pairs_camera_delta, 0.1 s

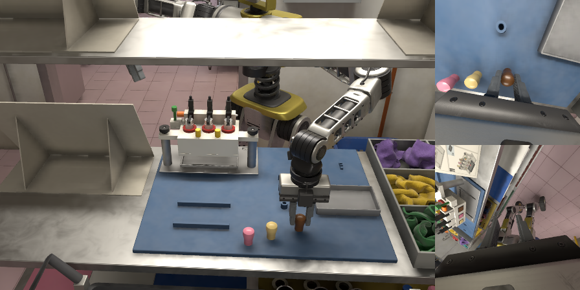R -267 -230 1441, 38 90 22, -56 3 83, 36. L 199 179 1026, 2 84 54, 100 2 -6, 26. Base. Camera 1637, -2 -84 -54

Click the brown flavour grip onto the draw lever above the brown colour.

R: position x=+0 y=+0 z=+0 | L: position x=-1 y=-17 z=-9 grip=-25 | base forward=+0 left=+0 turn_left=+0.0
